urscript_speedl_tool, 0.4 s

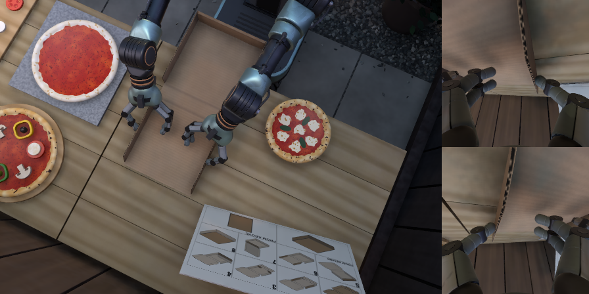R -205 1052 223, 0 77 -64, 99 -6 -8, 62, tips 0 -41 139, 12 39 140, -12 39 140. L -65 1053 156, -49 77 -40, 69 6 -72, 62, tips 0 40 139, 12 -39 140, -12 -39 140. Base. Camera 1086, 0 99 16, 100 0 0

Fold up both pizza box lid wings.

speedl(in_tool([0.000, 0.000, 0.000, 0.00, 0.00, 0.00]), a=5) # right
rq_move(137) # right
set_thumb([0.000, 0.003, -0.002]) # right
set_index([0.000, 0.000, 0.000]) # right
set_middle([0.000, 0.000, 0.000]) # right
speedl(in_tool([0.000, 0.000, 0.000, 0.00, 0.00, 0.00]), a=5) # left
rq_move(134) # left
set_thumb([0.000, 0.000, 0.000]) # left
set_index([0.000, 0.000, 0.000]) # left
set_middle([0.000, 0.000, 0.000]) # left
set_base([0.034, -0.002, 0.000])
